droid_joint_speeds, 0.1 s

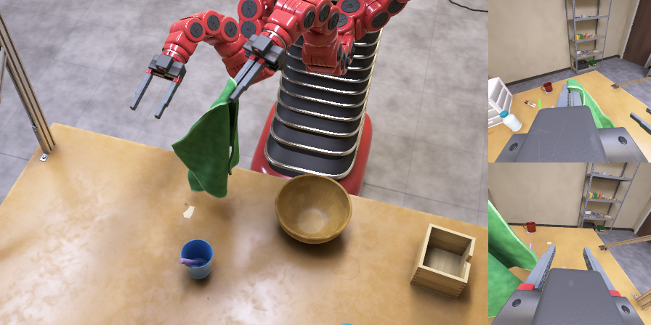R joints 22 13 -24 35 -26 -34 -38, 689 -331 314, 96 -12 -26, -12 -99 0, 56. L joints -46 26 23 24 20 -33 7, 737 -96 487, 91 -33 -26, -34 -94 0, 3. Torso joints 549. Camera 1541 177 1409, -56 -17 -81, -29 96 0

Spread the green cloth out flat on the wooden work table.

[0.00, 0.00, 0.00, 0.00, 0.00, 0.00, 0.00, 0.30, 0.00, 0.00, 0.00, 0.00, 0.00, 0.00, 0.00, 1.00, 0.000]
